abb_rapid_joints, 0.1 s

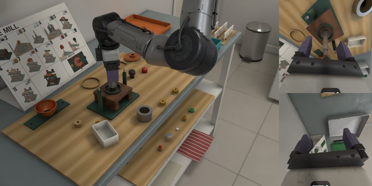R joints 49 24 -36 87 46 -115 35, 583 -214 1226, 0 0 -100, 0 100 0, 94. L joints 40 18 -106 117 34 -89 60, 186 6 1000, -1 1 -100, 73 68 0, 73. Torso joints 633. Base. Camera 829 525 1526, -68 -42 -60, -53 85 0
T_ROB_R: MoveAbsJ [48.9,23.7,-35.8,87.1,46.3,-115.2,34.7], vmax, fine, tool0;
T_ROB_R: g_MoveTo 94.0;
T_ROB_L: MoveAbsJ [40.2,17.8,-105.9,117.5,34.5,-89.0,60.4], vmax, fine, tool0;
T_ROB_L: g_MoveTo 73.2;
Set_torso [632.7];
Set_base [0.0,0.0,0.0];

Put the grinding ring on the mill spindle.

T_ROB_R: MoveAbsJ [48.8,23.7,-35.9,87.1,46.3,-115.0,34.7], vmax, fine, tool0;
T_ROB_L: MoveAbsJ [41.4,17.6,-105.9,119.5,35.7,-90.4,61.6], vmax, fine, tool0;
Set_torso [634.1];
Set_base [-0.2,0.0,0.0];
